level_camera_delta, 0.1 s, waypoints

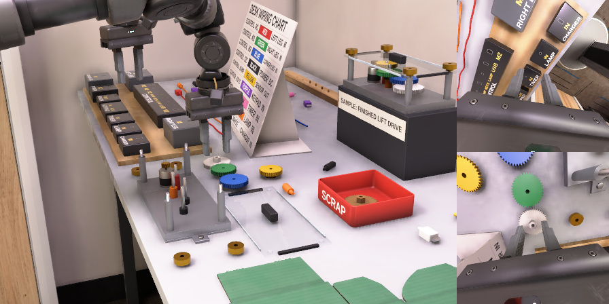R -40 433 1198, 0 100 0, -95 0 -32, 33. L -240 318 1390, 0 100 0, -81 0 -59, 35. Base. Camera 1272, -1 35 94, 100 3 0

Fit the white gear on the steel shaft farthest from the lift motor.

R499505500500501500495 L500500500 B500500499
